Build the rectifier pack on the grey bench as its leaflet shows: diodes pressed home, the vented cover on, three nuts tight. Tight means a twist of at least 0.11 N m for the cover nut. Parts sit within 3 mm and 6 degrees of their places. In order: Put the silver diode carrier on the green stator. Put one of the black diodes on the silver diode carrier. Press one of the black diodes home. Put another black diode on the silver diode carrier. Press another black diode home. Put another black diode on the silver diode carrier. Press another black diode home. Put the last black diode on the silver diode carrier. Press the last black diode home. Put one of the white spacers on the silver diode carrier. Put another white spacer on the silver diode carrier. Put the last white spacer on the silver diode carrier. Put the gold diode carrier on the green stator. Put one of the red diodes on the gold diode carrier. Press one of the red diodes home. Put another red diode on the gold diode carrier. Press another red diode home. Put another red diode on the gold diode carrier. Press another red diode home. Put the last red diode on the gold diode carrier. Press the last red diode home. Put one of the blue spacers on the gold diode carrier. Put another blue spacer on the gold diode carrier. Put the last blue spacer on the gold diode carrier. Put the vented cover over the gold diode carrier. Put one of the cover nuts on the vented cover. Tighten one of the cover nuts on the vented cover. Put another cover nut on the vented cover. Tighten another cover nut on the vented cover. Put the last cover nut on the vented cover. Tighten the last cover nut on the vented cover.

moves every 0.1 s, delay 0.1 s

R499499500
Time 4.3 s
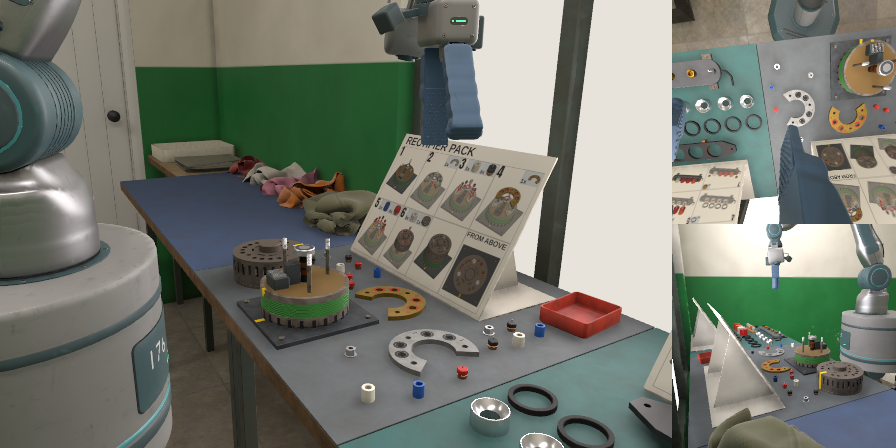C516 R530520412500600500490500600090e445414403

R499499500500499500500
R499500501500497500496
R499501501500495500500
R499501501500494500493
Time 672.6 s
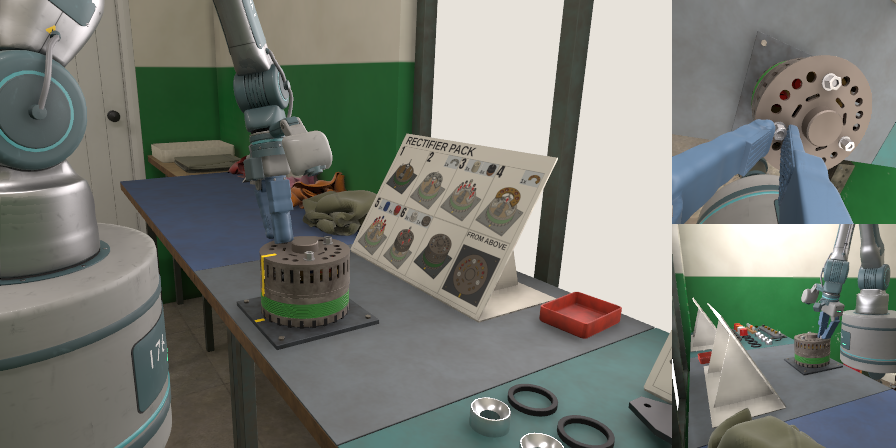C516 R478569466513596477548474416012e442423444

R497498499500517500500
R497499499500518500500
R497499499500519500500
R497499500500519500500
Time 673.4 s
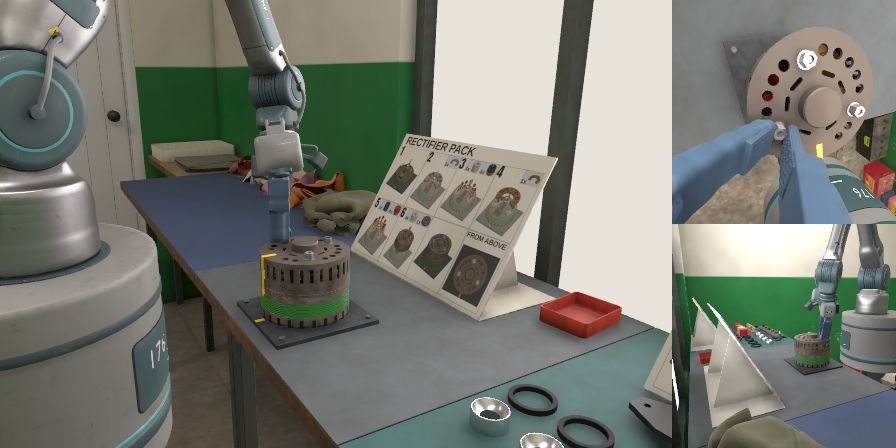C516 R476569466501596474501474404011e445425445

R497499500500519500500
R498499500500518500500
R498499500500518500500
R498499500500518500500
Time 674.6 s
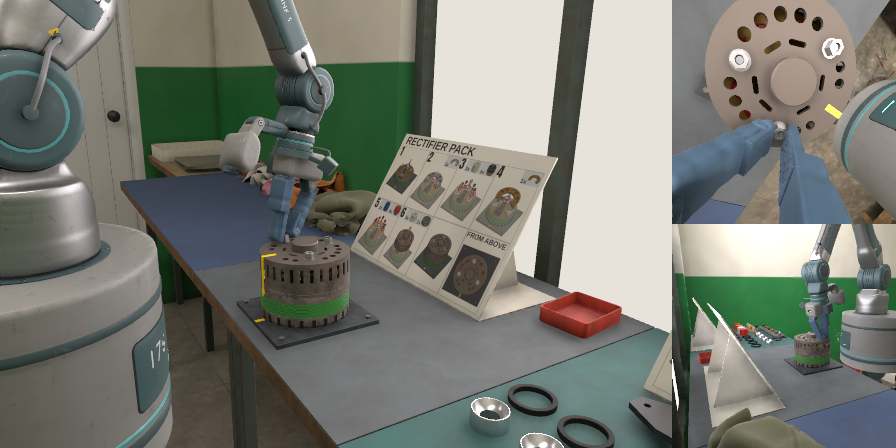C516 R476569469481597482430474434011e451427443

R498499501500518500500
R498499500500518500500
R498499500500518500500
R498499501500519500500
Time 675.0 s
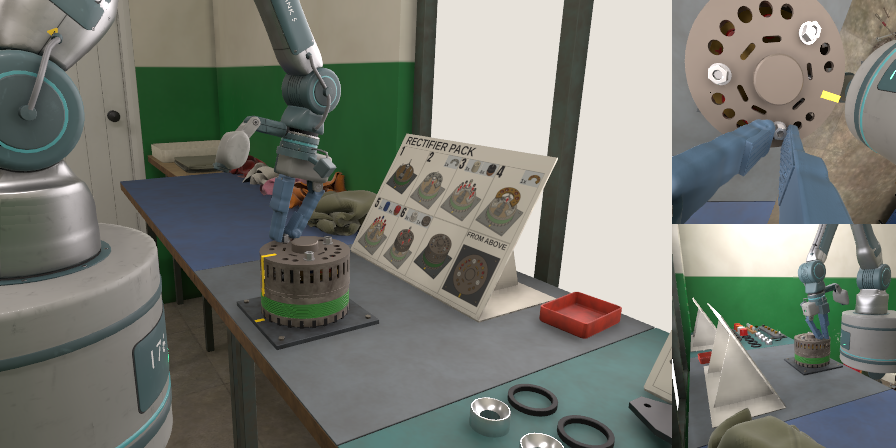C516 R476569469477597488414474456011e452427441

R498499501500519500500
R499499501500518500500
R499499500500518500500
R499499500500515499500
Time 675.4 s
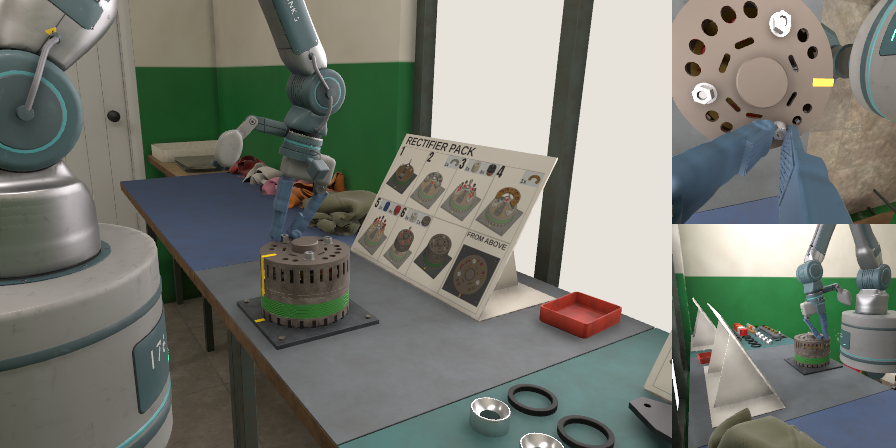C516 R476569470474597494405474481011e454426439

R498499500500511499500
R498499499500506500500
hold
hold
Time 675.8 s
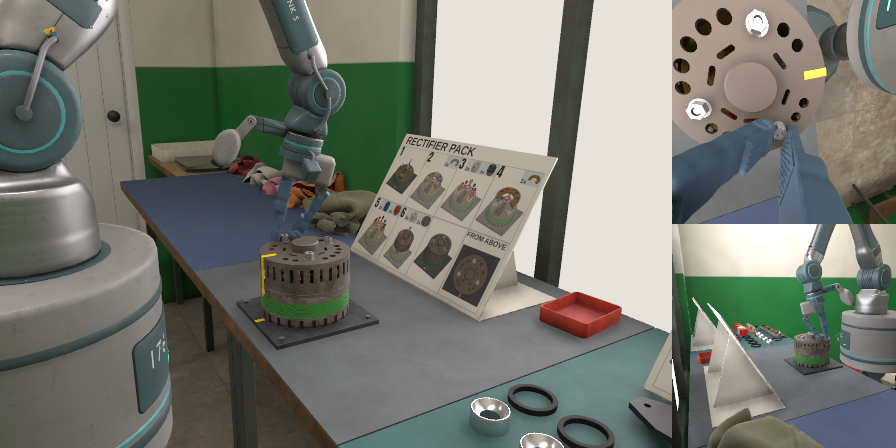C516 R476569471475597499403475497012e454426438

R499499499
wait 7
R498499499500500500505
hold
R497499499
hold
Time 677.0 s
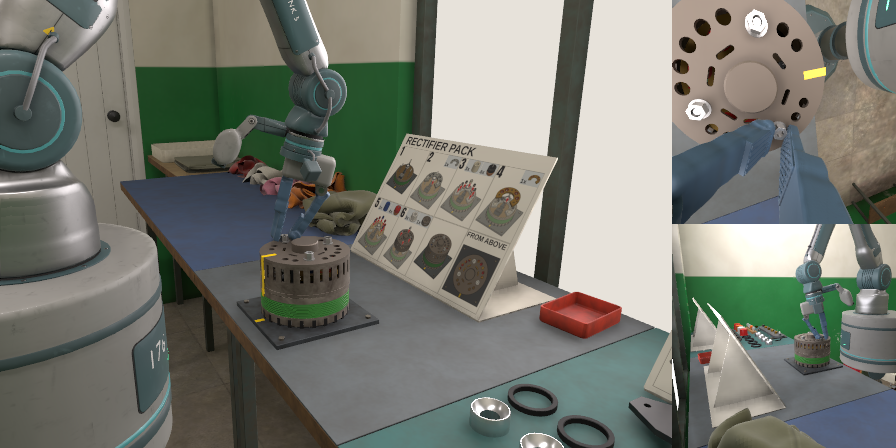C516 R476569471474597499403474498013e454426438

hold
R499499499501499500500
R499499499501496500500
R499499498500492500500
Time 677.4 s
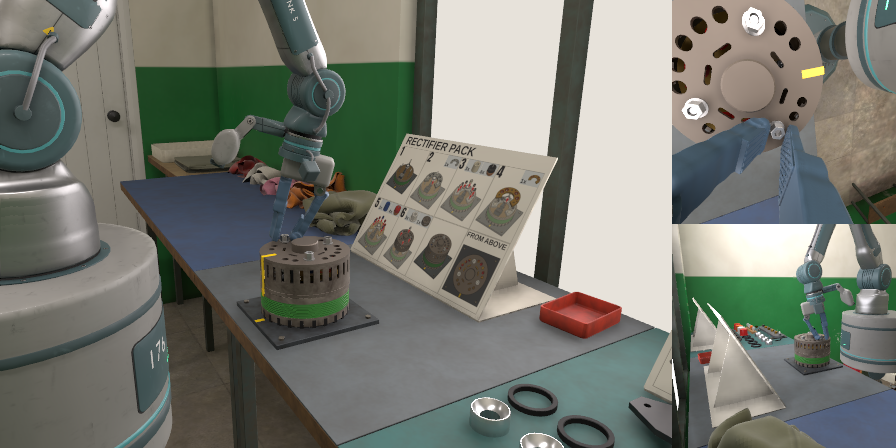C516 R476569471474597499403474497016e454426438

R498499497500486500500
R498498497500483500500
R498498497500482499500
R499499497500481499500
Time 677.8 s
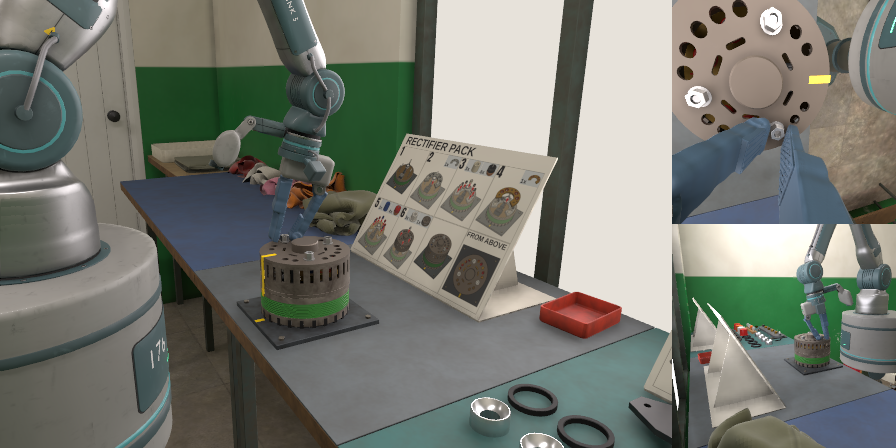C516 R475569470474597495406474480016e453426439

R499499497500481500500
R499499497500482500500
R499498497500482500500
R499498497500482500500
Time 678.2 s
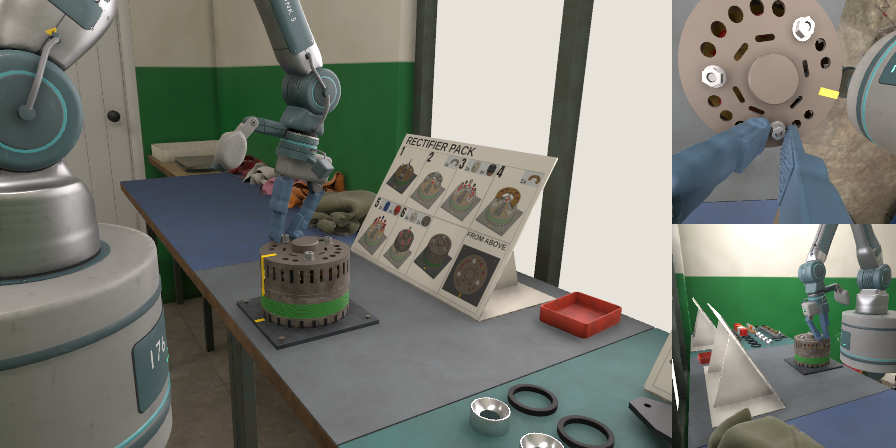C516 R475569469477597488415474454016e452427441

R500499497500482500500
R500499497500481500500
R500499497500481500500
R500498497500482499500
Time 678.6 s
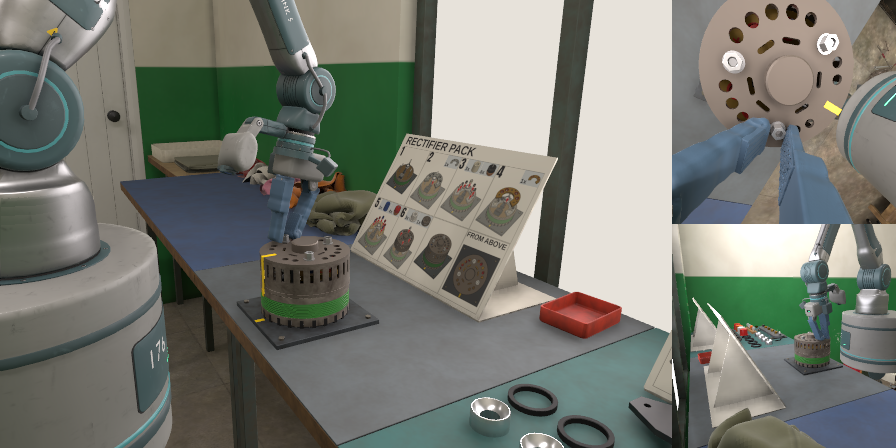C516 R475569468481597482431474433016e451427443

R500499497500482499500
R499499497500482500500
R499499497500482500500
R500499497500481500500
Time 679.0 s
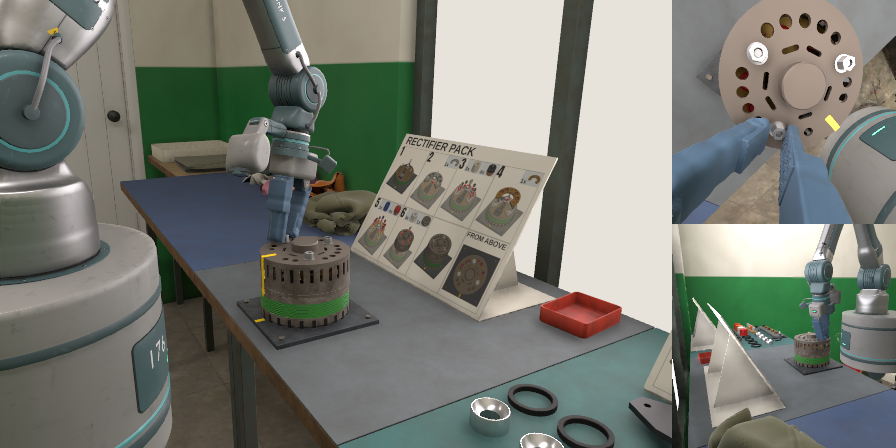C516 R475569468487597478452474416016e449426444

R501499497500481500500
R501499497500482499500
R501498497500482499500
R500498497500482500500
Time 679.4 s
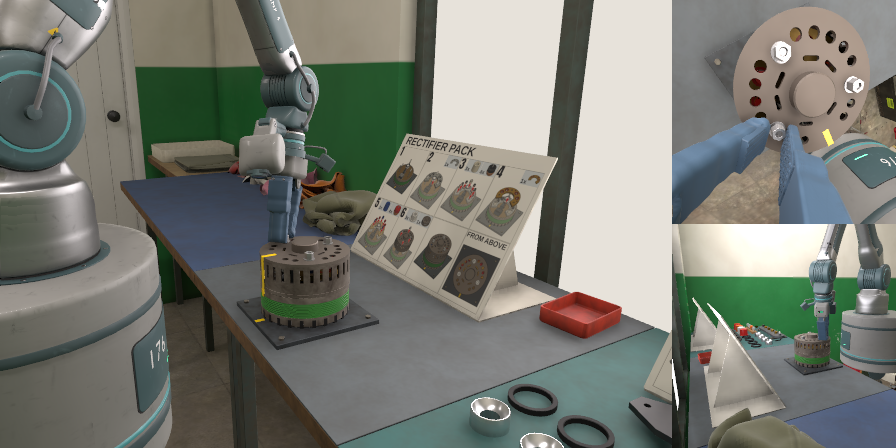C516 R476569467493597475476474406016e447426444

R501499498500482500500
R501500498500481500500
R501499498500481499500
R501499498500482499500
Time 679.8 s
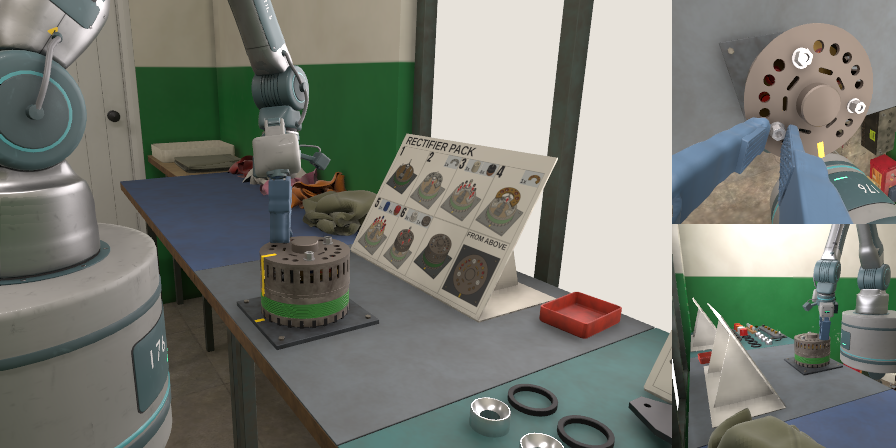C516 R477569466500597474503474403016e445425445

R501499498500482500500
R501499498500482500500
R501499498500482500500
R501499499500482500500
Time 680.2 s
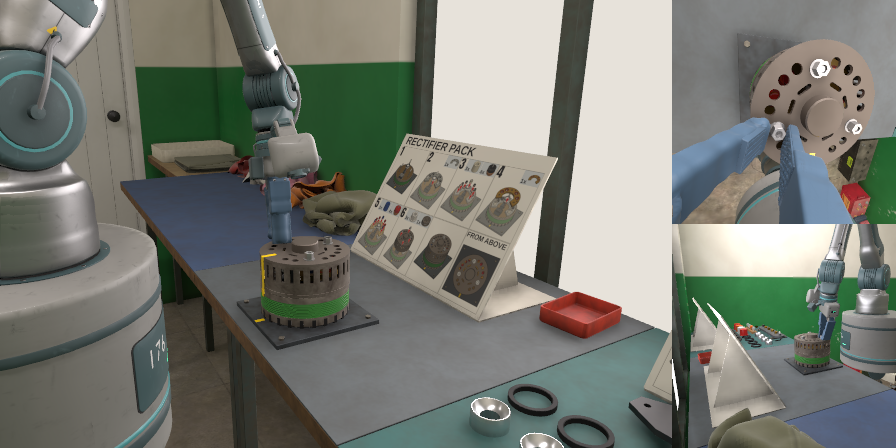C516 R477569466507597475529474408016e444424444

R501499499500485499500
R501499499501489499500
R500498499500494500500
R500498499500498500500
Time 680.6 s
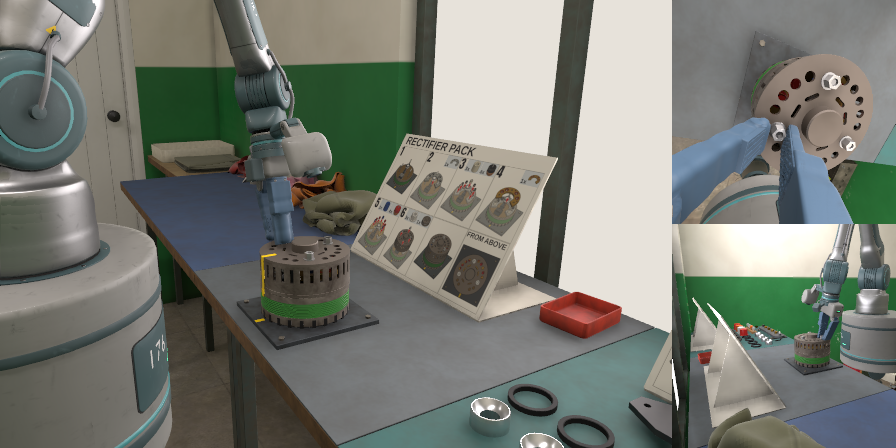C516 R478569466513597478549474417016e442423444

hold
hold
R498499499
R498499499501500500493
